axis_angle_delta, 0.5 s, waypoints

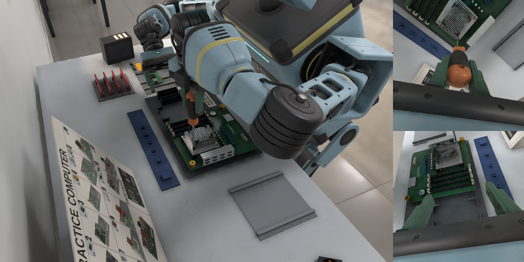R 397 -137 130, 0 82 -57, 100 1 0, 90. L 405 101 215, 0 0 -100, -45 90 0, 31. Base. Camera 659 735 732, -29 -69 -66, -92 40 -2

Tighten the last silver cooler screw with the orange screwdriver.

right position: 0.0 0.0 0.0
left position: 0.2 0.1 0.1; rotation: 0.00 0.01 1.00 49.8; gripper: 0.0
base: 0.0 0.0 0.0
